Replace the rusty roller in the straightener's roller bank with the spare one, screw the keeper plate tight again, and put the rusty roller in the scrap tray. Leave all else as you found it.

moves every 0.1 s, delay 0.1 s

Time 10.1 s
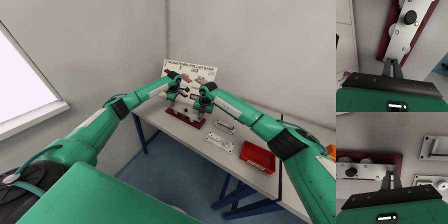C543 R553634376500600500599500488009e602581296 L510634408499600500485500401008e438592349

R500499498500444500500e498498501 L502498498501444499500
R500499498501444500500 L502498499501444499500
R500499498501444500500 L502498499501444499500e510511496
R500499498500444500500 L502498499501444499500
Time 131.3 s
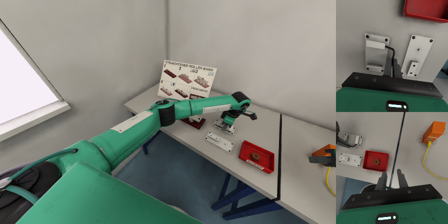C543 R632600291513590542595500470030e655560181 L587636357499600499438498421005e496584338

L505496509
L503494507
L502491504
L497486501500496499500
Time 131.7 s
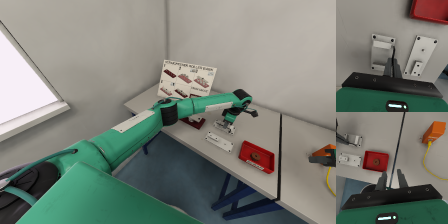C543 R632600291513590542595500470030e654560180 L588635359500600500439500420004e497581336

L490479500500490500500
L476477503500477500500e481500512
L464478506500463500500e469506516
L456480509500454499500e463510517
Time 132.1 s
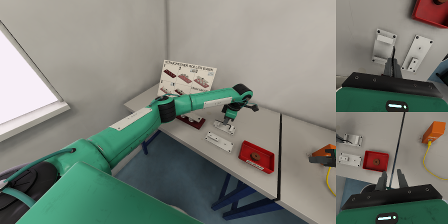C543 R632600291513590542595500470030e654560181 L580626361500600500469500405004e488581342

L455480510500452500500
L455481510499451500500e462497516
L455482509499451500500e459485518
L455491509499450500500e459491514
